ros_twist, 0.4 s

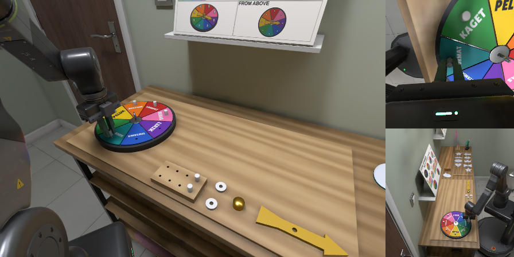R 181 424 62, 0 0 -100, 82 57 0, 12. Base. Camera 241 -153 444, 30 73 -61, 91 -41 -5

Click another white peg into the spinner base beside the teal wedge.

twist: {linear: {x: 0.000, y: 0.003, z: -0.035}, angular: {x: 0.00, y: 0.00, z: 0.00}}
gripper: {position: 0.000}
cmd_vel: {linear: {x: 0.000, y: 0.000}, angular: {z: 0.000}}
